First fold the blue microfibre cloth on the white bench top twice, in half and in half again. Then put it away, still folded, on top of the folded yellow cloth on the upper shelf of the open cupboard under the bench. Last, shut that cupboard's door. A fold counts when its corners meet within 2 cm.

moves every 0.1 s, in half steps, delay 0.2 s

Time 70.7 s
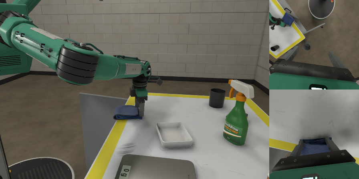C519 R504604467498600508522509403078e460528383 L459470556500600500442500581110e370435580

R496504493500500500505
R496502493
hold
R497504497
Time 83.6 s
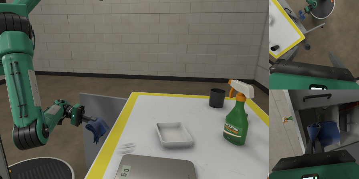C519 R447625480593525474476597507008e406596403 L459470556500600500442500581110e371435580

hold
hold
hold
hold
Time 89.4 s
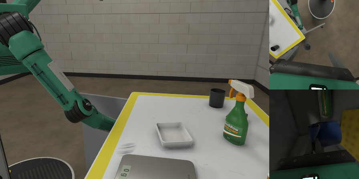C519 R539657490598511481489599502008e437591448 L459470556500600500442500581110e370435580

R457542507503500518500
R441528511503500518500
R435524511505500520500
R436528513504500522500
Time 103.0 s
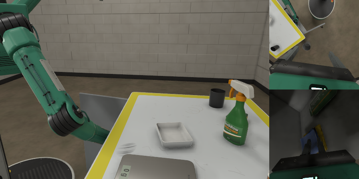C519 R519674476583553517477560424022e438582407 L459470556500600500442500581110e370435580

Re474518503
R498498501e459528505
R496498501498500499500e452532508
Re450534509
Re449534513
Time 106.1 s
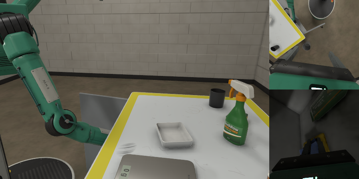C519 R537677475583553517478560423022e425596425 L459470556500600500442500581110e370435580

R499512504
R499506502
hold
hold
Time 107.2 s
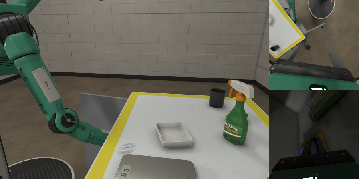C519 R538681475583553517478560423022e425597430 L459470556500600500442500581110e370435580

hold
R497498503500500500494
R498498506500500500488
R500498506
R501498504500500500497
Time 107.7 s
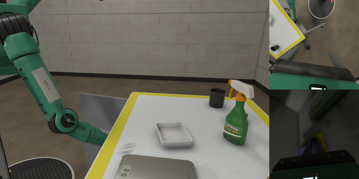C519 R537681476583553517477560423010e425597430 L459470556500600500442500581110e370435580

R501496504
R499496504500500500497
R499496502
R498496499500500500505
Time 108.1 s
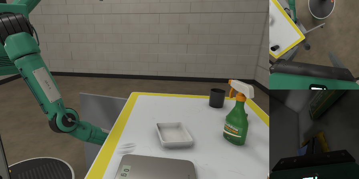C519 R538681477583553517477560423002e425597431 L459470556500600500442500581110e370435580

hold
R498496499500500500495
hold
hold
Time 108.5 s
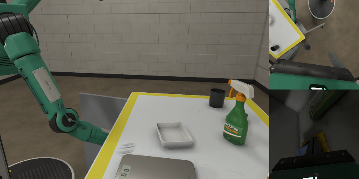C519 R538681477583553517477560423004e425597431 L459470556500600500442500581110e370435580

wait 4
R502494501
R504494501
R506494502
R506496502
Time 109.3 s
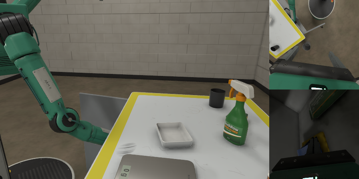C519 R538681477583553517477560423002e426597431 L459470556500600500442500581110e370435580

R506496502
R504496501
hold
R500496500
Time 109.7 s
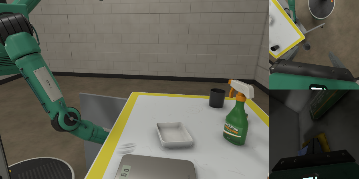C519 R540681477583553517477560423002e427597432 L459470556500600500442500581110e370435580

hold
hold
R502496501
R506496500
R508496500
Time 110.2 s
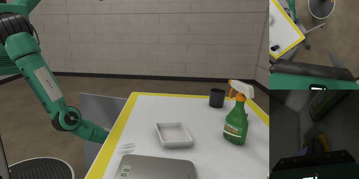C519 R540681477583553517477560423002e427596433 L459470556500600500442500581110e370435580

R506496502
R502496501
R500496500501500498510
R499498498501500498506
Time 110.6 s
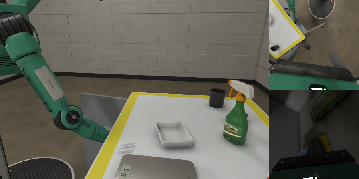C519 R542681477583553517477560423002e429596435 L459470556500600500442500581110e370435580

R497498497500500500509
R495498495
R495498495500500500506
R495496495
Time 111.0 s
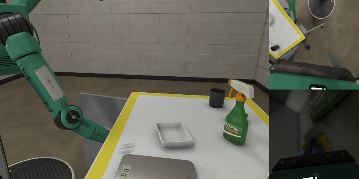C519 R542681477583553518478560423013e429596435 L459470556500600500442500581110e370435580

R494492492
R492486492
R489482495e488502484
R486480498e484502481
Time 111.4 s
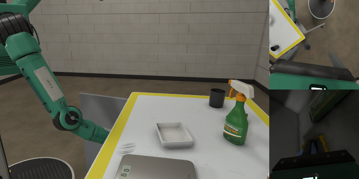C519 R542681475583553518478560424020e428596434 L459470556500600500442500581110e370435580

R481480501500500500503
hold
hold
R498496501
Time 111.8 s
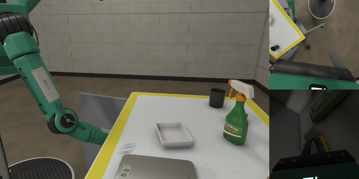C519 R539678475583553518477560424023e425597428 L459470556500600500442500581110e370435580

R498496501
hold
hold
hold
R503492503492498498489
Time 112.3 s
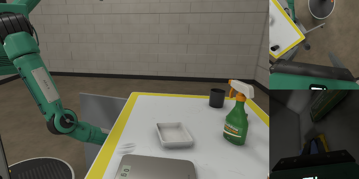C519 R539678475583553518477560424023e425597427 L459470556500600500442500581110e370435580

R509490505487496494484
R516490509485494494500
R518496511485496496495
R516502511490498497500
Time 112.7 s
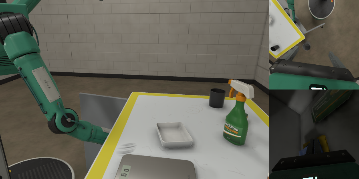C519 R540677475584552516480556420003e426596428 L459470556500600500442500581110e370435580

R507514506
R501518502
R498518501
R498512501
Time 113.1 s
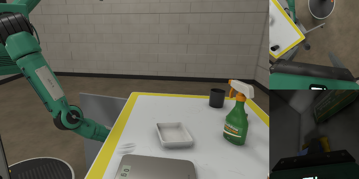C519 R543678477584552514483552416000e429595434 L459470556500600500442500581110e370435580

R498506501
R498500499
R498498499
hold
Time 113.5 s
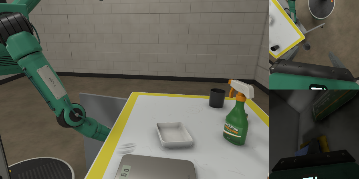C519 R543682478584552515483552416000e431595438 L459470556500600500442500581110e370435580

hold
R498488499
R496480499
R488470499501500496500
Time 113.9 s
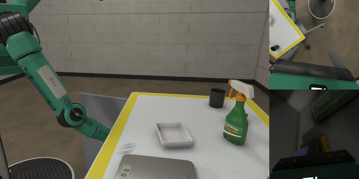C519 R543682477584552515483552416000e431595438 L459470556500600500442500581110e370435580

R480464499504504493500e464516473
R476470497514510494500e461516485
R475480499524516496500e464516496
R475488499527520499500
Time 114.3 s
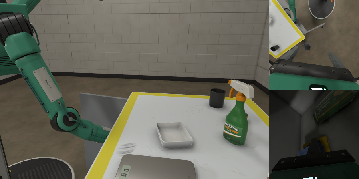C519 R541677477586550514483553417000e426597433 L459470556500600500442500581110e370435580

R475492499527522499500
R475490501527522499500
R473492501527522499500
R475490499527522499500
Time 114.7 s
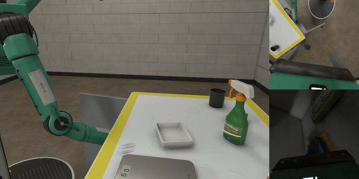C519 R537675477588547511473568432000e418600432 L459470556500600500442500581110e370435580

R473492501527522501500
R475492501527522501500
R473494499525522499500
R477492500523518498500
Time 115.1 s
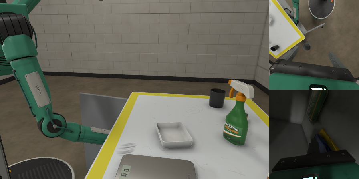C519 R531673477589546506463579452000e411603434 L459470556500600500442500581110e371435580

R481494501519514499500
R490496499510510501500
R496496501
hold
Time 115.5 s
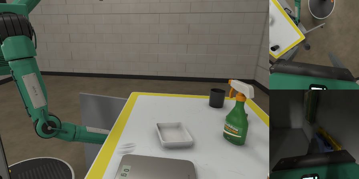C519 R526673476589545502457586472000e405605436 L459470556500600500442500581110e371435580

hold
hold
R482494503511508499500
R465494505521518500500
R454494508525524501500
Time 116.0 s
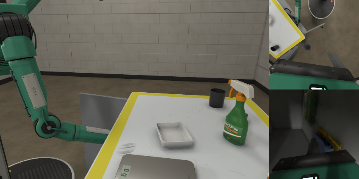C519 R526673476589546501456586475000e404605436 L459470556500600500442500581110e371435580

R452492509525526501500
R443484511521518500500
R433478510514508502500
R418464512507498504500
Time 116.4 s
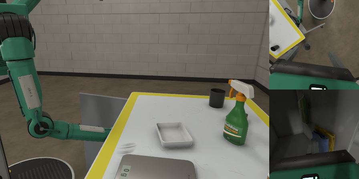C519 R516671478588547494453588498000e395606440 L459470556500600500442500581110e371435580

R405452519503490505500
R407442528500484506500
R417432539500478508500
R432424550499472510500
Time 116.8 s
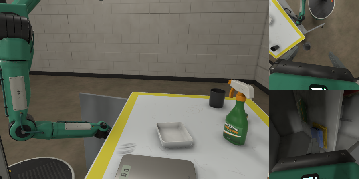C519 R498663481586550499450586501000e378607435 L458470556500600500442500581110e371435580

R440420558497468512500
R445416564497466512500
R446416566496468513500
R448416567496468515500
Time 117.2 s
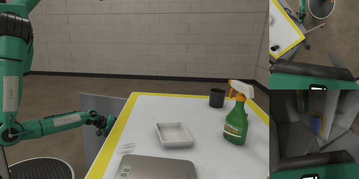C519 R484647491581557515444582490000e371604422 L459470556500600500442500581110e371435580

R450416569496470515500
R451420572493474517500
R454422575490476520500
R460422576488478522500
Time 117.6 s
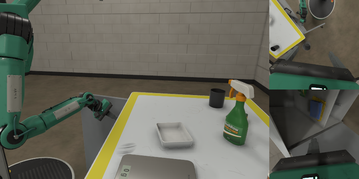C519 R474632503570565528439576477000e379603413 L459470556500600500442500581110e371435580

R462424579488480522500
R463426581487484523500
R464430585485484523500
R462436591486486521500
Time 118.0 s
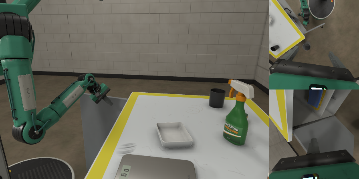C519 R463614521553578533433562459000e392605424 L459470556500600500442500581110e371435580

R461448595487488517500
R460464599490490514500
R459480603492490512500e513482611
R460506599493492510500e499482593
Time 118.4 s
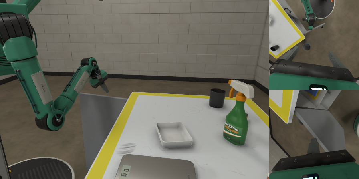C519 R455602540538588529430548447000e403605449 L459470556500600500442500581110e371435580

R463532587494494507500e492486566
R474564549497496503500e483500518
R487586511
R494582490
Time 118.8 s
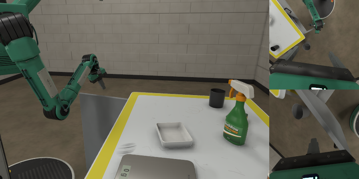C519 R447606560531592526430540441000e403602469 L458470556500600500442500581110e371435580

R495560488
R496530493
R499510498
hold
